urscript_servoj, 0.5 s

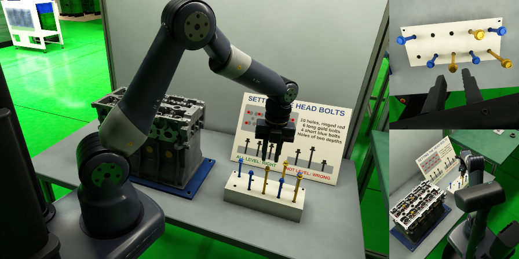R joints 31 41 79 0 61 -56, 483 -254 210, 0 0 -100, 41 -91 0, 27. Torso joints 472. Base. Camera -267 -494 718, 71 51 -48, 58 -81 1
servoj([0.5432, 0.7075, 1.3709, 0.0035, 1.0644, -0.9722])
rq_move(192)
set_torso([0.472])
set_base([0.000, 0.000, 0.0000])

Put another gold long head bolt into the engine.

servoj([0.5393, 0.7039, 1.3781, 0.0022, 1.0593, -0.9675])
set_base([0.000, 0.000, -0.0005])
